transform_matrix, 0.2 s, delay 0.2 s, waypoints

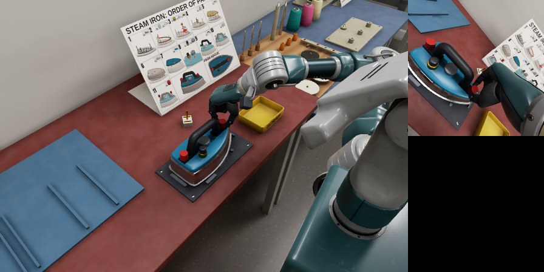R 419 -246 104, 0 -2 -100, 99 14 0, 7, tips 16 31 124, 16 62 125, 7 45 63, -10 43 57, -22 42 52. Base. Camera 113 308 707, 38 -57 -72, -83 -56 0
matrix: -0.142 0.990 0.004 0.419 0.990 0.143 -0.017 -0.246 -0.018 0.001 -1.000 0.104; gripper: 0.007; thumb: 0.016 0.031 0.124; index: 0.016 0.062 0.125; middle: 0.007 0.045 0.063; ring: -0.010 0.043 0.057; little: -0.022 0.042 0.052
base: 0.000 0.000 0.000

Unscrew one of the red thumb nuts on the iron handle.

matrix: -0.189 0.982 0.006 0.419 0.982 0.190 -0.015 -0.246 -0.016 0.003 -1.000 0.106; gripper: 0.000; thumb: 0.015 0.038 0.123; index: 0.017 0.053 0.123; ring: -0.010 0.043 0.056; little: -0.021 0.041 0.051
base: -0.001 0.000 0.000
